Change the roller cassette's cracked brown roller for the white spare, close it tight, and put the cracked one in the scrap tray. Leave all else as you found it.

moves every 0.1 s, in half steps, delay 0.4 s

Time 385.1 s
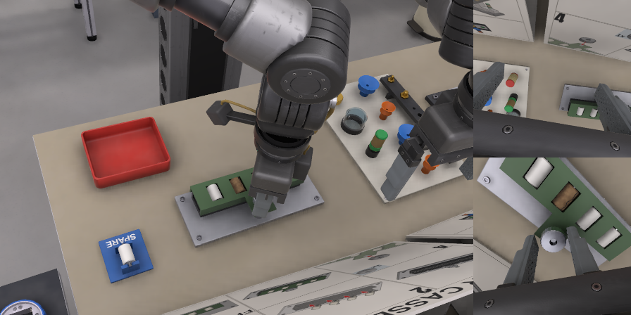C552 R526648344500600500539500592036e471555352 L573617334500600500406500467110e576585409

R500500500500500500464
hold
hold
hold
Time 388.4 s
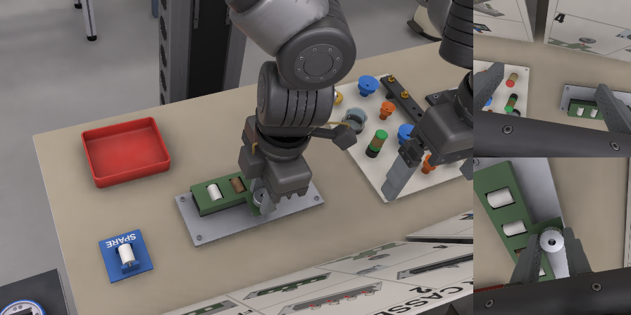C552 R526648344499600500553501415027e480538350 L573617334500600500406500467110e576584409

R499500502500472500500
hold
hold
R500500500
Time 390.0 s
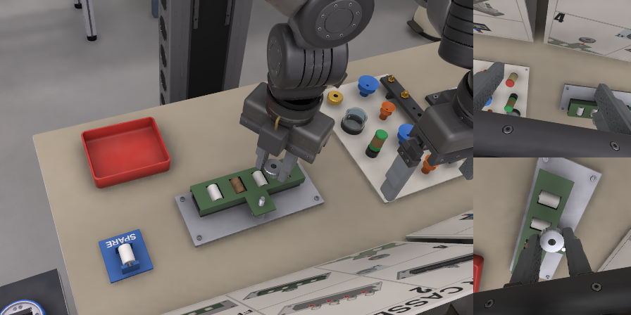C552 R531641358500600500575500434027e483533351 L573617334500600500406500467110e576585409

R515550548500566500500
R507542522500552500500
R502524505500530500500
R499510502
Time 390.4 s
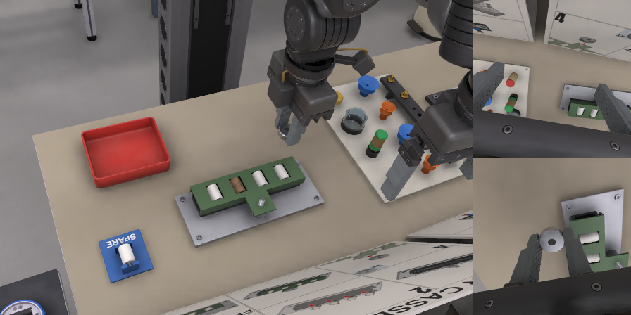C552 R537648378500600500524500403027e490544355 L573617334500600500406500467110e576585409

hold
hold
R500514500
R501526498
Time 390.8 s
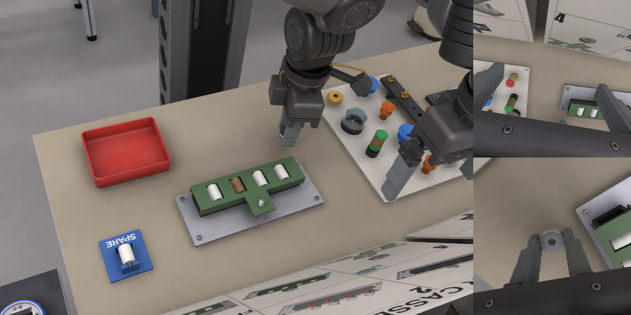C552 R538652379500600500505500400027e491551357 L573617334500600500406500467110e576585409

R500528500
R500522500500500500515
R500512500
hold
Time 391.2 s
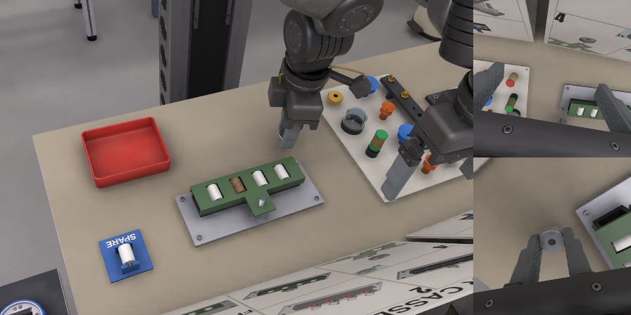C552 R538655379500600500506500400027e491553357 L573617334500600500406500467110e576585409

hold
hold
hold
R500480500500504500500
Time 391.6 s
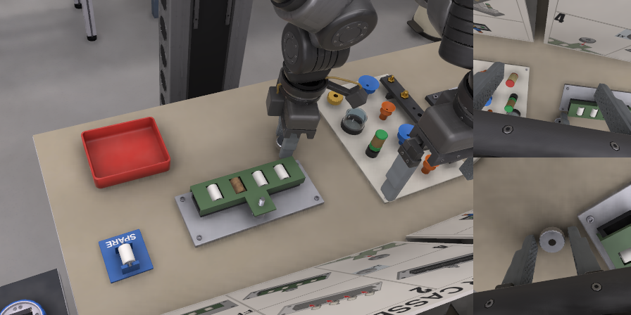C552 R538658379500600500506500400042e492555358 L573617334500600500406500467110e576585409

R499458497500510500508
R494436485498526499500
R488428466500546500500e472452478
R478442442500560500500e458456475
R470460422500570500500
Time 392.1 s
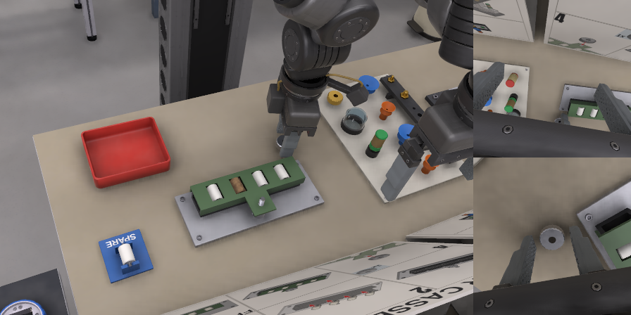C552 R538654379500600500502500400042e491552357 L573617334500600500406500467110e576585409

R467480411500574500500
R469492407500576500500
R467502412500574500500
R470506422500570500500
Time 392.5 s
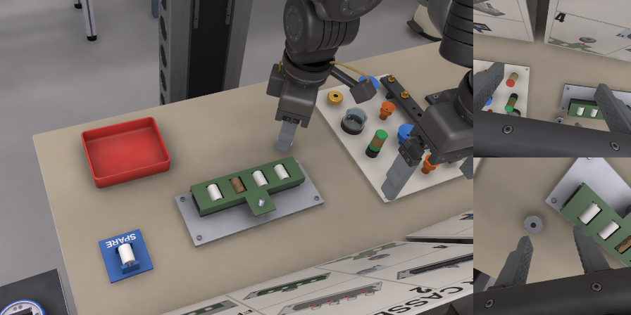C552 R534642368500600500463500407050e483544352 L573617334500600500406500467110e576585409

R478510442500560500500
R486512461500548500500
R494508481500528500500
hold
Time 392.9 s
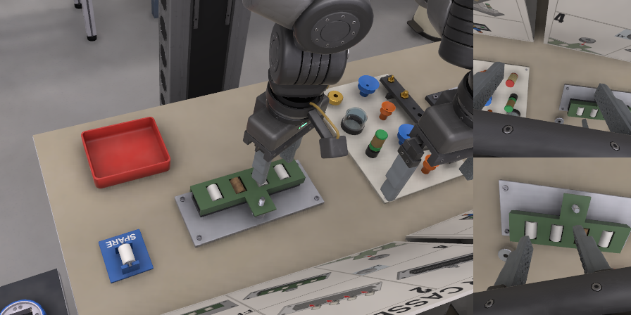C552 R527641350500600500421500439050e473545350 L573617334500600500406500467110e576584409

R502500501498502499500
hold
R500500500
R500512500
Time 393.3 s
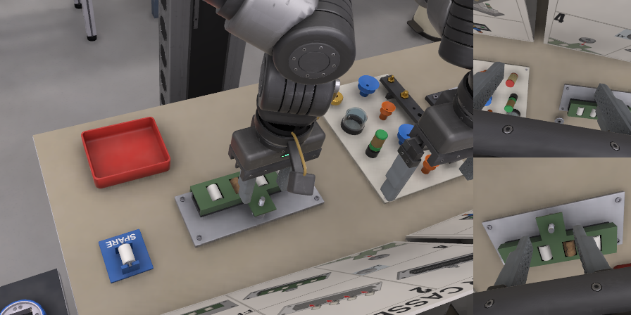C552 R525643344500600500409500459050e471547350 L573617334500600500406500467110e576584409

R500534500
R500546500
R500540500
R500526500
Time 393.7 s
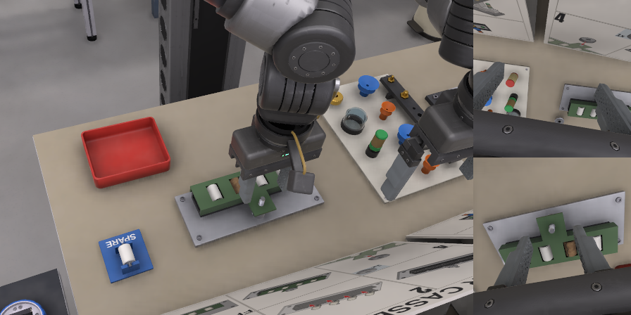C552 R526645344500600500409500459050e471547350 L573617334500600500406500467110e576584409

R500510500
hold
hold
R499500502500500500460
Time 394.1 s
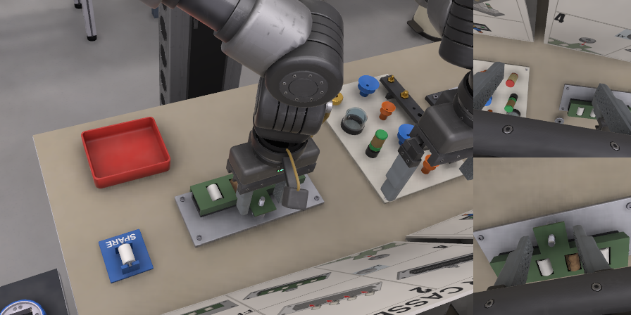C552 R525652344500600500409500459050e473553352 L573617334500600500406500467110e576584409

R500500500500500500460
R500500500500500500460
R500500500500500500460
R500500500500500500490
R500500500500500500490
